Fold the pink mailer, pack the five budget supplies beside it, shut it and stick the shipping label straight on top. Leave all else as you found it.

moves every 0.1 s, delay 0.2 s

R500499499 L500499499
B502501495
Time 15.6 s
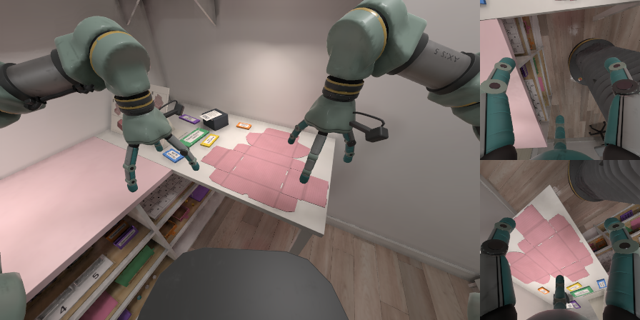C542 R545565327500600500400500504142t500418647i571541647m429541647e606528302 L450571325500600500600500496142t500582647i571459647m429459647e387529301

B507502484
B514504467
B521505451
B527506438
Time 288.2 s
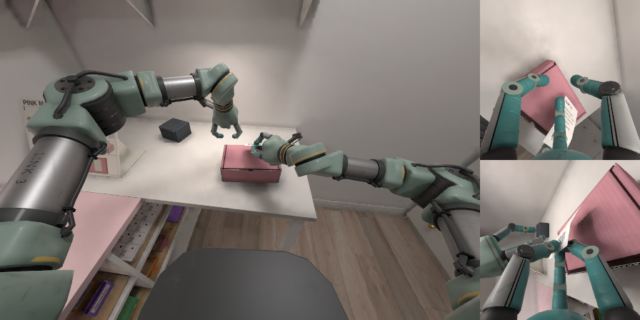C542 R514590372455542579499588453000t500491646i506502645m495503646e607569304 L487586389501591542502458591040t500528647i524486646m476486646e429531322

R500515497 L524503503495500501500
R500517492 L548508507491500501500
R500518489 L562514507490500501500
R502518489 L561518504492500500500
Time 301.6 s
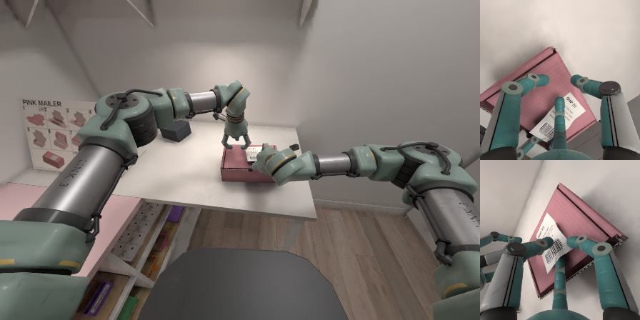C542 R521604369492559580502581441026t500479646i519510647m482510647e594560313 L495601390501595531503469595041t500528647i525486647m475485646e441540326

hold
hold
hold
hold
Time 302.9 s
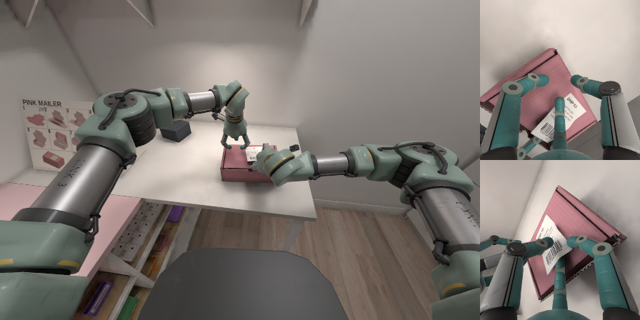C542 R521604369493559581501581441026t500479646i519510647m482510647e594560313 L494601390501595531503469595041t500528647i525486647m475485646e441539326

R508498500500504504500
R509498501500505506500
R506498500500504506500
R503498500
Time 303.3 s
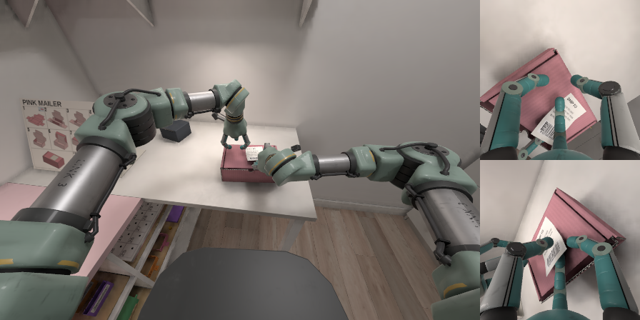C542 R523604369494559581498581441026t500479646i519510647m482510647e595560312 L494601390501595531503469595041t500528647i525486647m475485646e441539326

hold
hold
R495499499
R491499499
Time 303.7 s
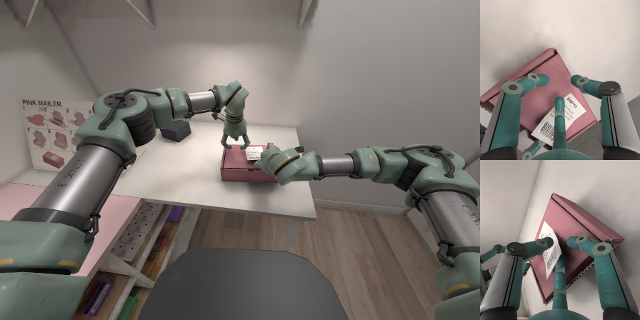C542 R524603369494559581492580441026t500479646i519510647m482510647e597561311 L494601390501595531503469595041t500528647i525486647m475485646e441539326

R487499499501499499500
R486499499501499498500
R485499499502497496500
R485499498502496494500
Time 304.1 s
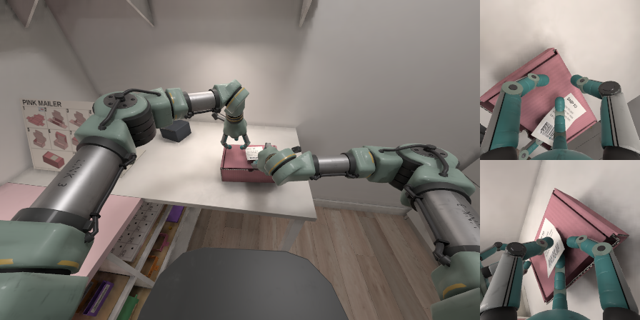C542 R522604369493558581492581441026t500479646i519510647m482510647e595561312 L494601390501595531503469595041t500528647i525486647m475485646e441539326

R486499498503495493500
R488499498503496493500
R492499498502497495500
hold
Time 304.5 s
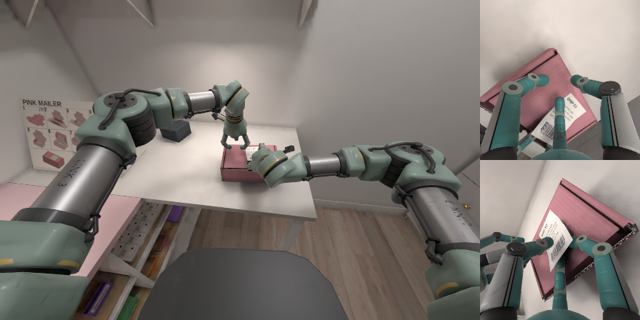C542 R517604369494556582501583444026t500479646i519510647m482510647e589561315 L494601390501595531503469595041t500528647i525486647m475485646e441539326

hold
hold
Rt500504500i496498500m504498500 L500502499
Rt500505500m505497500 L500505499
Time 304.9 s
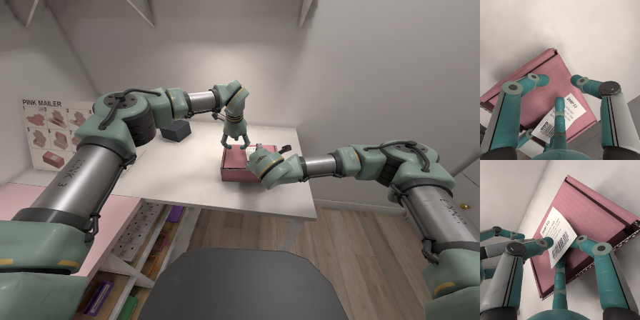C542 R516604369494556583504583444026t500479646i519510647m482510647e588561315 L494601390501595531503469595041t500528647i525486647m475485646e441539326

Ri496498500 L500507499
Rt500505500i495498500m505497500 L500506498
Rt500505500i495498500m505497500 L499505498
Rt500505500i495498500m505497500 L499503498
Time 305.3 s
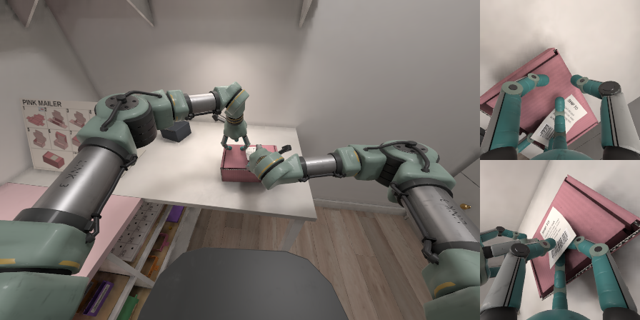C542 R516604369494556583504583444017t500484646i515508647m486508647e588561315 L495603391501595531503469595041t500528647i525486647m475485646e441540326

Rt500505500i495497500m505497500
Rt500505500i495497500m505497500
Rt500505500i495497500m505497500
Rt500500499i495497500m505497499
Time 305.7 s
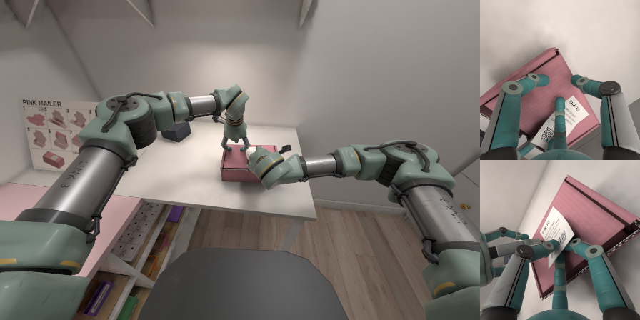C542 R516604369494556583504583444005t500490647i509506647m491505647e588561315 L494604390501595531503469595040t500528647i525486646m475486646e441541326

Rt500504497i496497497m506496496
Rt500509495i490494493m512493492 Lm500500501
Rt500514493i485491489m517490488
Rt500514493i485491489m517490488 Lm501500501
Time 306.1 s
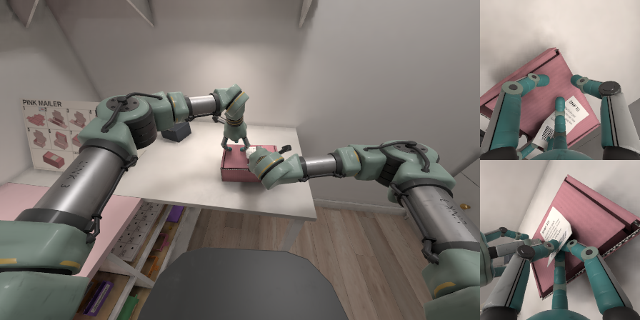C542 R516604369494556583504583444001t500490647i506504647m493504648e588561316 L494604390501595531503469595040t500528647i524486646m475486646e441541326

R500496500499500500500m517490488
R499492502498500500500
R499486505495500500500
R499483507493500499500
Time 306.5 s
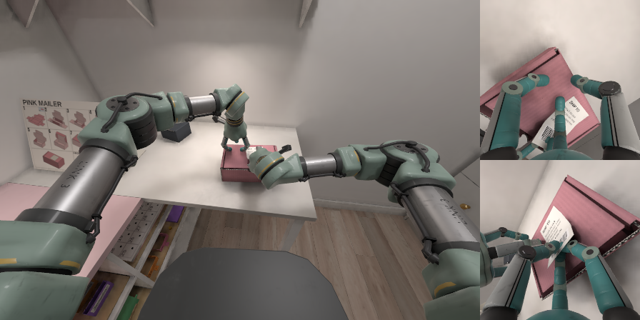C542 R516603369494556582504583444000t500492646i505504646m494503647e588561316 L495604390501595531503469595040t500528647i524486646m476486647e441541326

R499482508492500499500 Lm499499500
R499483509491500499500
R498485507492500500500
R498488504494500500500
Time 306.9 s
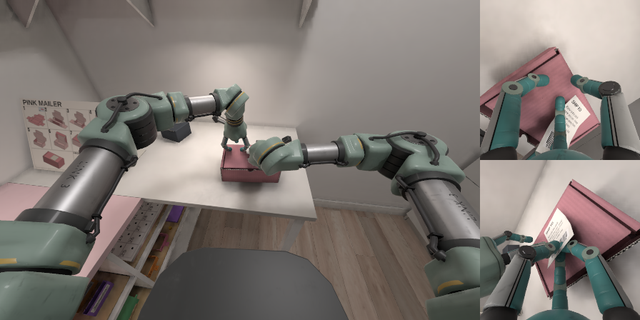C542 R516598372494564577505577437000t500492646i505504646m494504647e588554316 L495604390501595531503469595040t500528647i524486646m476486647e441541326

R499490501
R499493500498500500500
R500493499
R500494499
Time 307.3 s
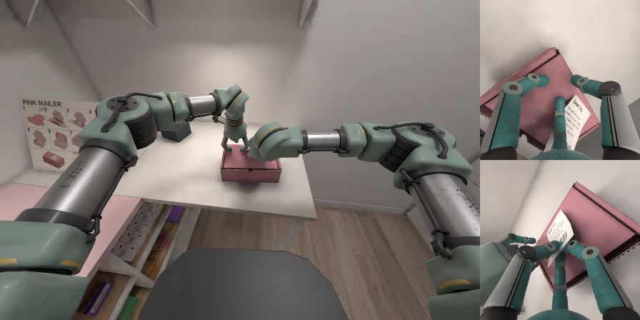C542 R515595373494568573505574433000t500492646i505504646m494504647e587550316 L494604390501595531503469595040t500528647i524486646m476486646e441541326

R500495499 Lm499499501
Li501499501
hold
hold
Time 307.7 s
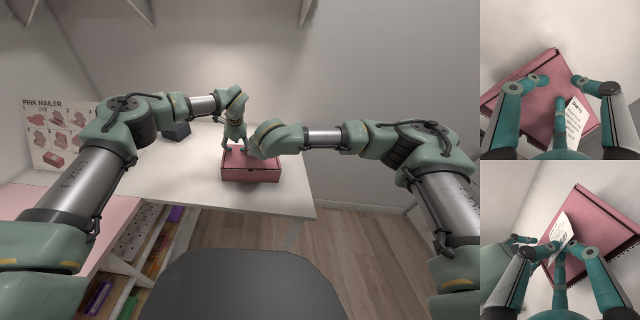C542 R515594373494568573505573432000t500492646i505504646m494504647e587549316 L494604390501595531503469595040t500528647i524486646m476486647e441541326

R499498498502500500500 L498496499
R499497498504500500500 L496493500
R499496497508501500500 L493489501m499498500
R499494496510502500500 L491486501m500500499
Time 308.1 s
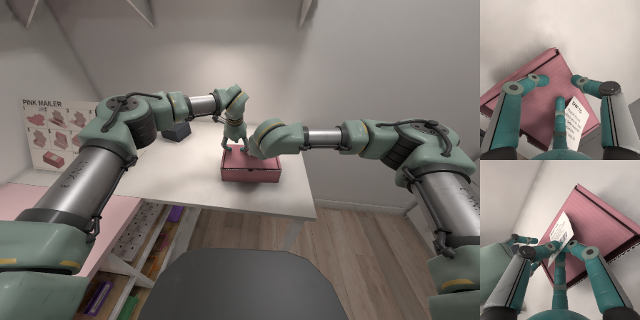C542 R515593373494567574505574433000t500492646i505504646m494504647e587549316 L494604390501595531503469595041t500528647i525485647m475486647e440541326

R499492495514504500500 L492486501
R498491496515505501500 L496488501i500500499
R497494497514505500500 L500491501
R497499498510504500500 L504494500
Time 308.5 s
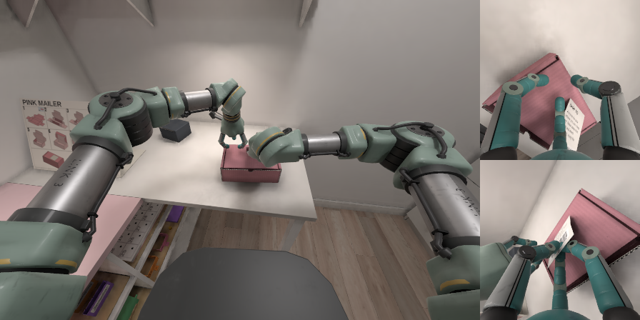C542 R515591372497556583502583444000t500492646i505504646m494504647e586551317 L492600391501595531503469595041t500528647i525485647m475486646e439539325

R498505499506503500500 L506496500
R499510499 L507497499
R499513496500501500500 L509498500
R499515493498500500500 L510498500
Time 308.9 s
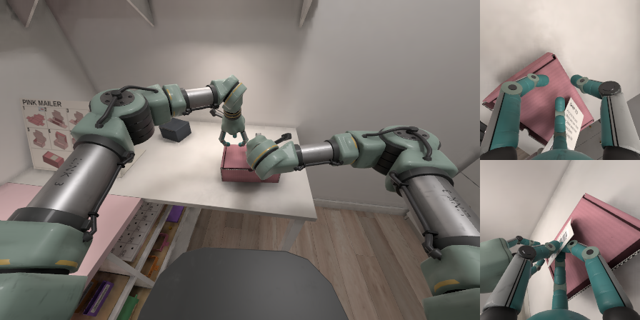C542 R515592372500549587500587451000t500492646i505504646m494504647e584553317 L493598392501595531503469595041t500528647i525485646m475486646e440538325

R499516491497500500500 L511499500
R500515492497500500500 L511499499
R500514493497500500500 L511500499
R499512494497500500500 L510499498
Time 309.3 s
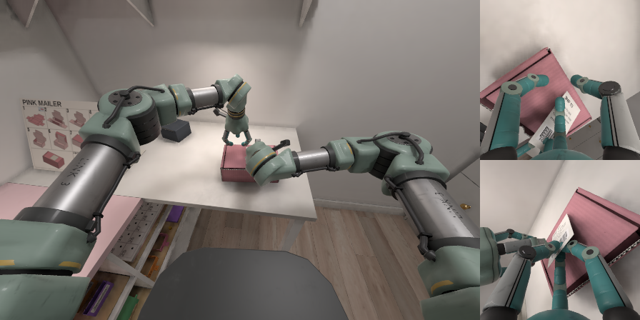C542 R515598371500551586500586449000t500492646i505504646m494504647e583557317 L497598392501595531503469595041t500528647i525485646m475486646e445538326

R499508496
hold
L500499499
hold
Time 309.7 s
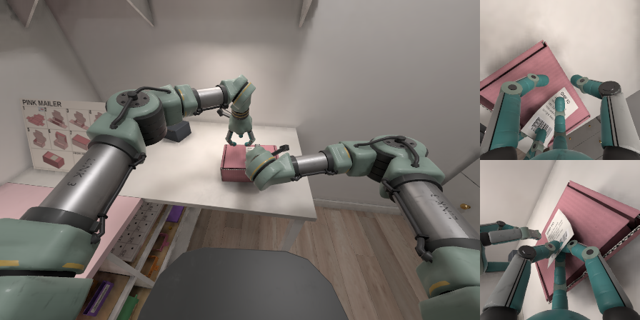C542 R514601369500553585500585447000t500492646i505504646m494504647e583559317 L499599392501595531503469595041t500528647i525485646m475486646e447539326

hold
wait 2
R500502498499500500500 L510499498
R500504497498500500500 L521499497
R500506496 L532501497
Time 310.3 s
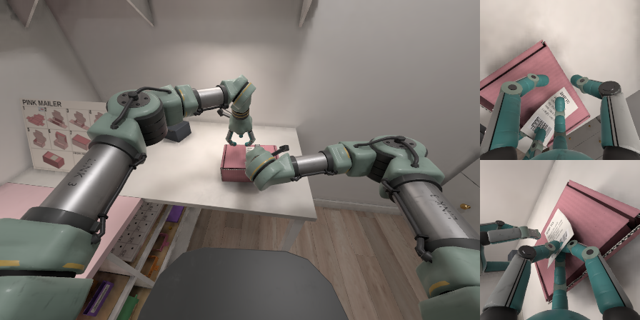C542 R514602369500553585500585447000t500492646i505504646m494504647e583559317 L499599392501595531503469595041t500528647i525485646m475486646e448539326

R500504496498500500500 L535502497
R500502497 L531505497
L524506497
L514507497
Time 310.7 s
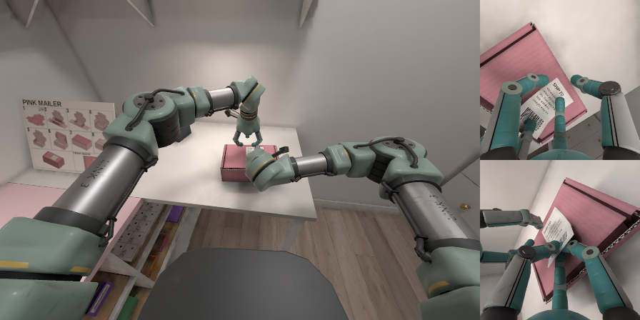C542 R514603369500555584500584445000t500492646i505504646m494503647e583560317 L508599392501595531503469595041t500528647i525485646m475486646e456540325

L507508497
L502508498
L500507498
L499506498
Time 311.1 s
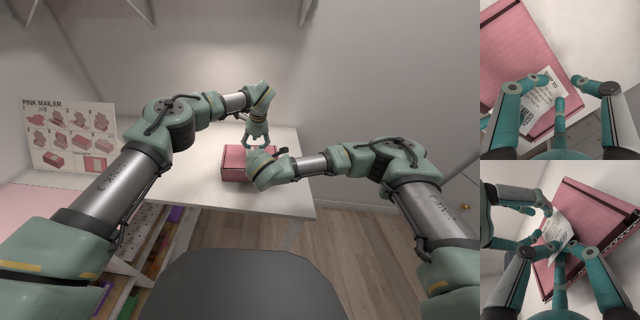C542 R514604369500555583500583445000t500492646i505504646m494503647e583560317 L515602392501595531503469595041t500528647i525485646m475486646e463542324

L499505498
hold
Li500500501m500500501
hold
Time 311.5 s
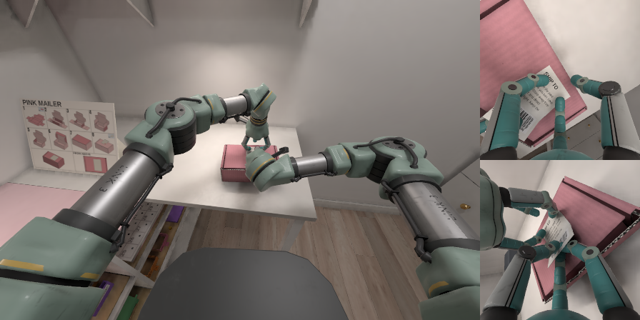C542 R514604369500555583500583445000t500492646i505504646m494503647e583560318 L515604392501595531503469595040t500528647i525486646m475486646e463544325

Lm500499501
Li500499501
hold
hold
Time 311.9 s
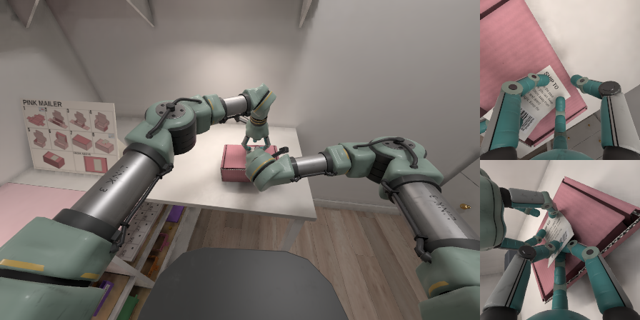C542 R514604369500555583500583445000t500492646i505504646m494503647e583560318 L515604392501595531503469595040t500528647i525486646m475487646e463544325

R499499499t500506497i493495496m509495495
Rt500501500i499500500m501500500 Lm500498501
Rt500498500i501501500m499501500
Rt500497500i502501500m497501500 Li500498501
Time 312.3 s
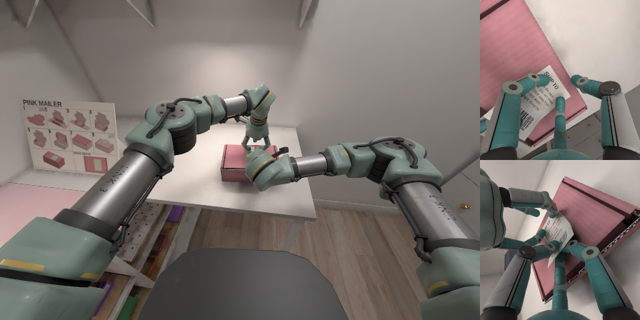C542 R514604369500555583500583445000t500492646i506504646m494504647e583560318 L515604392501595531503469595040t500528647i525486646m475487646e463544325

Rt500496499i503501499m496502499
Rt500492500i507503500m491505500
Rt500492500i508504500m487507500 Lm500498501
Rm486507500
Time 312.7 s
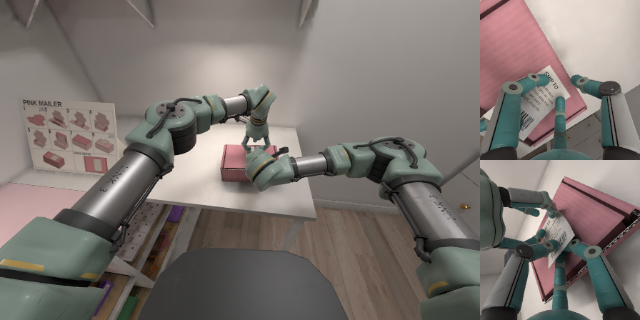C542 R515604369500555583500583445006t500487646i509506646m493505646e583560318 L515604392501595531503469595040t500528647i525486647m476486646e463544325

Ri505502500m486506501
Rm489504501
Rm491502502 Lm497499502
hold
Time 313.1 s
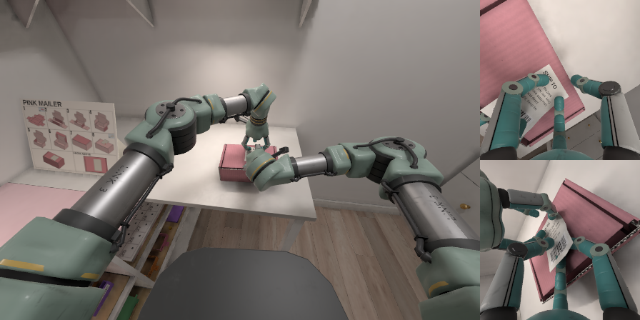C542 R515604369500555583500583445022t500481646i516509646m484511645e583560318 L515604392501595531503469595039t500528647i525486647m477485646e463543325

hold
Rm493500502 Lm496499502
Rm495499502 Lm495499501
Rm504498500 Lm495499501
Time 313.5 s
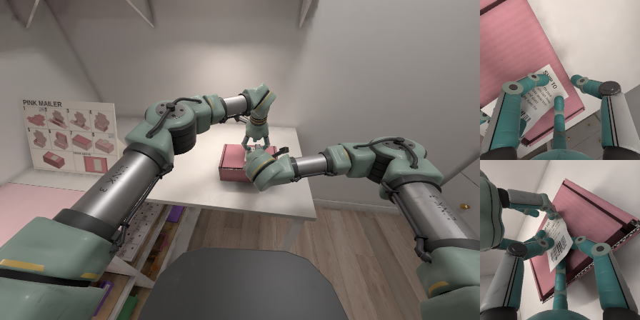C542 R514604369500555583500583445026t500481646i517510646m478512646e583560318 L515604392501595531503469595039t500528647i525486647m478485647e463543325

Rm506498500 Lm495499501
Li500498500m495499501
R500499498m503499500
R500498495
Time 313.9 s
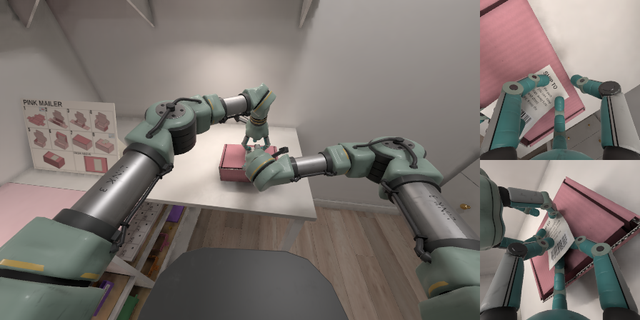C542 R514604369500555583500583445024t500481646i517510646m481510647e583560318 L515604392501595531503469595039t500528647i524486647m477485646e463544325

R499498490m501500500 Li500497501m495500502
R499497485 Lm494500502
R499496481500499500500 Li501497501
R500495478500497500500
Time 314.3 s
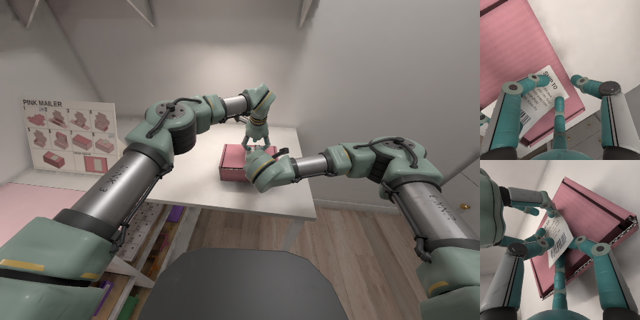C542 R514604367500555583500583445023t500481646i517510646m483510647e583560318 L515604392501595531503469595040t500528647i524486646m476486646e463544325

R504493476500495500500
R514489479501491500500
R526483483502487501500
R540478488503485503500 Lm495498502
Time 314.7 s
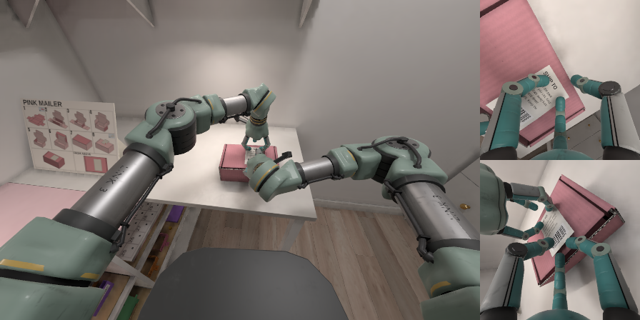C542 R516602359496555583503584445023t500481646i517510646m483510647e587559317 L515604392501595531503469595040t500528647i524486646m475487646e464544325

R550474491503485506500
R559475495503487508500 Li502497501
R564475499503489510500
R567476503503490511500 Li502498501
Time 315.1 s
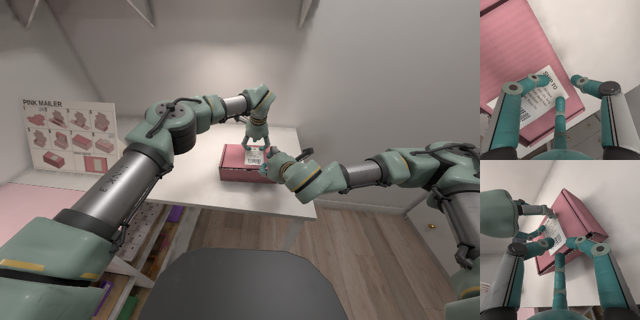C542 R528596356481552583507585448023t500481646i517510646m483510647e604557308 L515604392501595531503469595040t500528647i524486646m475486646e463544325

R567477504503490511500
R563479504503490511500 Lm495497502
R556482503503491510500
R541485502502493508500
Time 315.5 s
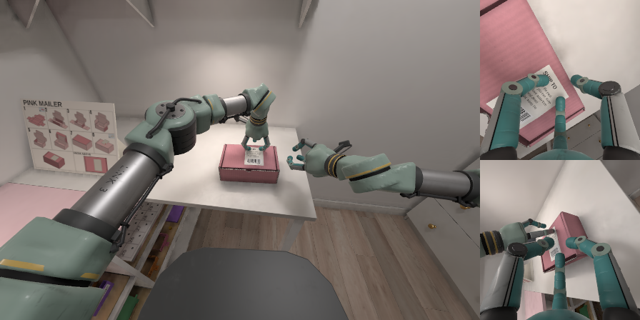C542 R549588358466547582503587451023t500481646i517510646m483510647e630554282 L515604392501595531503469595040t500528647i525486646m475487647e463544325

R527488502501495505500
R513493501
hold
hold
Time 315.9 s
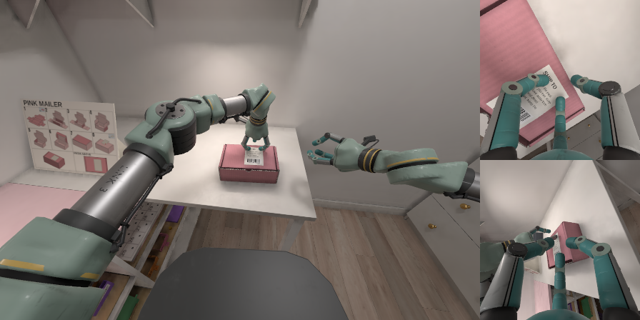C542 R563583359455542579499588453023t500481646i517510646m483510647e639552263 L514604392501595531503469595040t500528647i525486646m475487647e463544325

Lm495496502
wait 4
R497499500
hold
Lm495495502
hold
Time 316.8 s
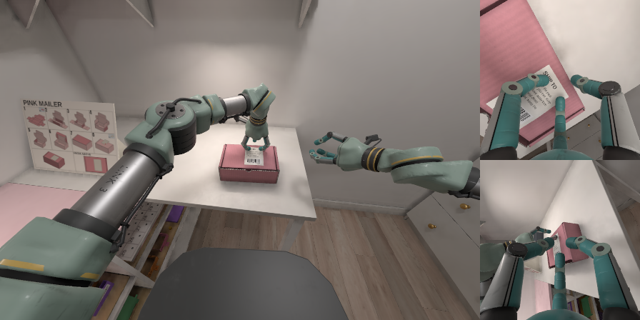C542 R564583359455542579499588453023t500481646i517510646m483510647e639552263 L514604392501595531503469595040t500528647i525486646m475486647e463544325

hold
L499500498
L499497498
L499494498
L499493496i501499501m496496501
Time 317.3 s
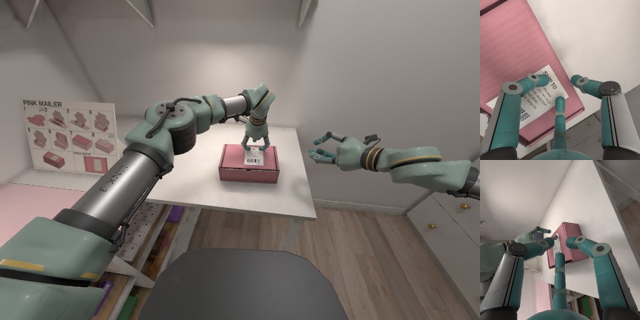C542 R564583359455542579499588453023t500481646i517510646m483510647e639552263 L515604392501595531503469595041t500528647i525485647m475486647e463544325

R499498498501500500500 L497493485500503500500i500501500
L495495475500505500500i499502499m502502499
L495500476m504503499
L497506484m504504499
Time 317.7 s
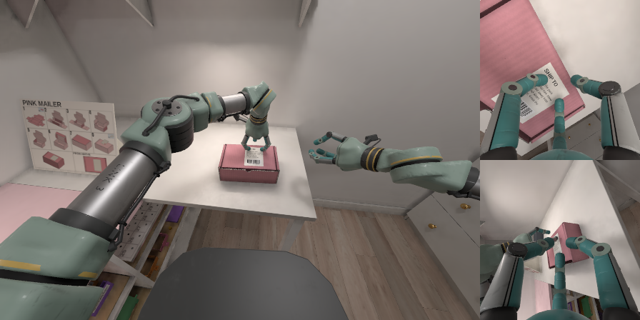C542 R563583358455541579499588453023t500481646i517510646m483510647e639552262 L514602390501595531505469595045t500528647i526484648m471482648e461542325

L499509493
L500508497
hold
hold
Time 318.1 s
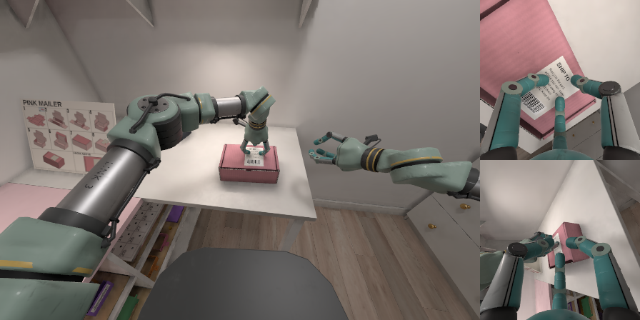C542 R564583359455541579499588453023t500481646i517510646m483510647e639553262 L514604385502595531507469595040t500528647i525486646m475486647e455541326

L498500499
L498497499
L498493498i499499501m499498501
L498491495
L497492485m500499500
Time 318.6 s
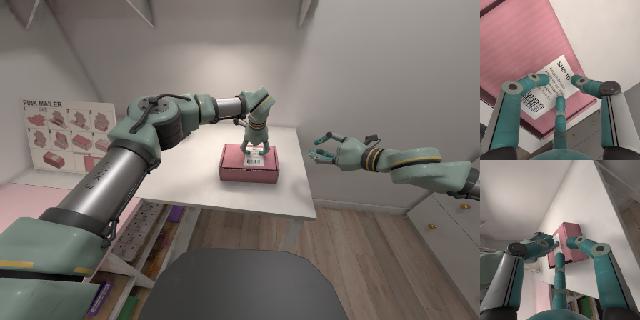C542 R564583359455541579499588453023t500481646i517510646m483510647e639553262 L514604385502595530507470595040t500528647i525487646m476487646e455541326

L497496476
L496502478
L497506485
L498508493
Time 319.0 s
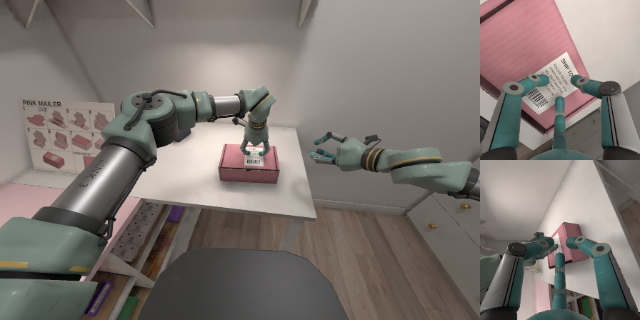C542 R563583358455541579499588453023t500481646i517510646m483510647e639553262 L513602380502595531507469595040t500528647i524486647m475485647e451539326

L499508497
hold
Li500499500
L499500500
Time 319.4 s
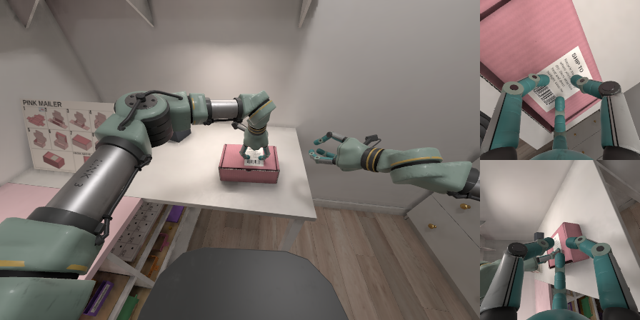C542 R564583359455541579499588453023t500481646i517510646m483510647e639553262 L513604378502595531507469595040t500528647i524486647m476486647e450539326

L499497500i501498500
L499493498
L499491495
L499491485
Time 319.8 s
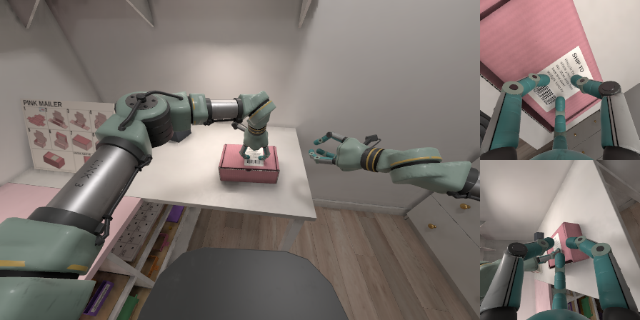C542 R564583359455541579499588453023t500481646i517510646m483510647e639553262 L513604378502595530507470595040t500528647i524486647m476486647e450539326

L498495477
L498502478
L497507486i499501500
L498509494
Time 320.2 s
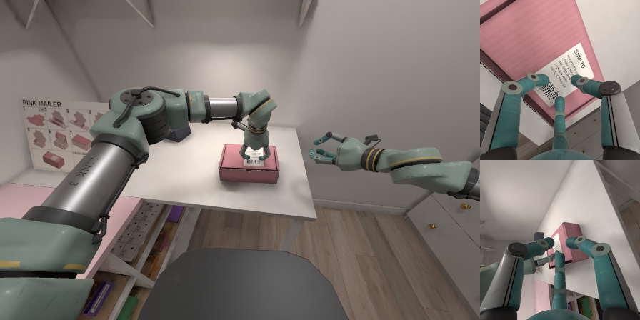C542 R564583358455541579499588453023t500481646i517510646m483510647e639553262 L513602374502595531507469595041t500528647i525485647m476486647e448537326

L499508497
L500505498
hold
Li500499500
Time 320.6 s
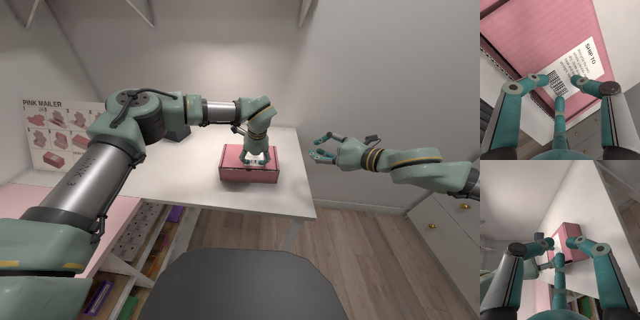C542 R564583359455541579499588453023t500481646i517510646m483510647e639553262 L513605371502595531507469595040t500528647i525486647m476486646e447538326

hold
Li500498501
Li499497501m499498501
hold
Lm498498501
Li499496501
Lm498497501
L499501499
L499497499
L499490499i499496501
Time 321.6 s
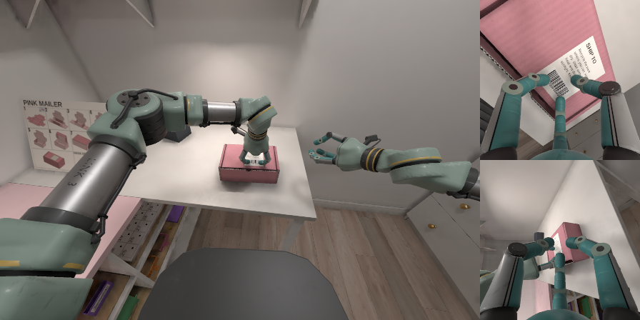C542 R564583359455541579499588453023t500481646i517510646m483510647e639553262 L513605371502595530507469595039t500528647i525487646m476487646e447538326

L499483498
L496472499i500499500m500500501
L491464499i501502500m501501500
L490465500
